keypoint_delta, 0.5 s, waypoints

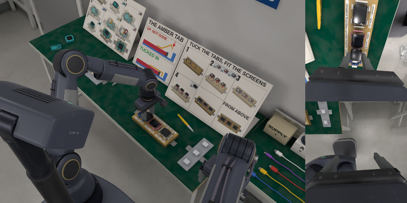R 193 801 341, 0 100 0, 75 0 -66, 110. L -17 1029 793, -1 100 0, -72 -1 -70, 35. Camera 1085, 0 76 65, 100 0 0

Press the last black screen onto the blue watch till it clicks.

R500500500 L483506516504499504497499497
